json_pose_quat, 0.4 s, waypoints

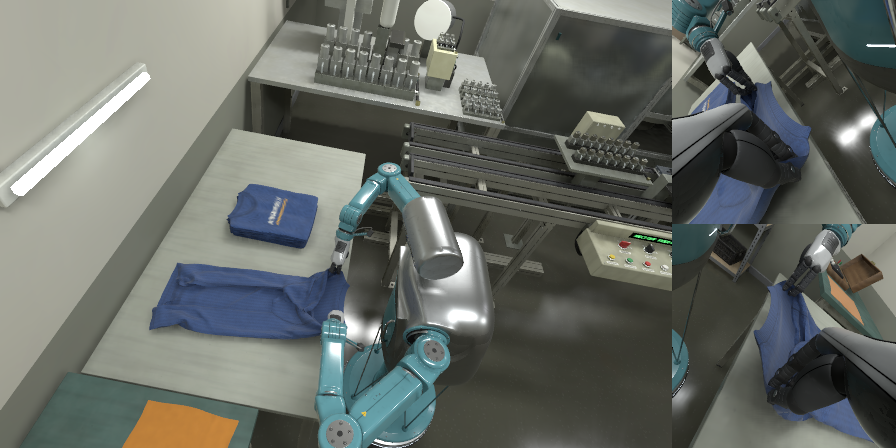R 353 -156 80, 0 0 -100, 23 97 0, 0, tips 15 38 125, 21 51 126, 3 47 124. L 327 98 79, -1 0 -100, -6 100 0, 0, tips 14 -37 126, 21 -51 126, 3 -53 127. Base. Camera 378 682 1219, 1 -69 -73, -98 -15 13
{"right": {"position": [0.353, -0.156, 0.080], "rotation": [0.001, -0.115, -0.993, 0.000], "gripper": 0.000, "thumb": [0.015, 0.038, 0.125], "index": [0.021, 0.051, 0.126], "middle": [0.003, 0.047, 0.124]}, "left": {"position": [0.327, 0.098, 0.079], "rotation": [0.003, 0.030, -1.000, -0.001], "gripper": 0.000, "thumb": [0.014, -0.037, 0.126], "index": [0.021, -0.051, 0.126], "middle": [0.003, -0.053, 0.127]}, "base": [0.000, 0.000, 0.000]}

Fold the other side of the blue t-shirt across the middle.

{"right": {"position": [0.355, -0.156, 0.117], "rotation": [0.001, -0.055, -0.998, 0.001], "thumb": [0.019, 0.068, 0.110], "index": [0.019, 0.030, 0.116], "middle": [0.005, 0.040, 0.120]}, "left": {"position": [0.329, 0.098, 0.116], "rotation": [0.002, 0.025, -1.000, -0.001], "thumb": [0.018, -0.072, 0.110], "index": [0.018, -0.030, 0.116], "middle": [0.005, -0.040, 0.120]}}
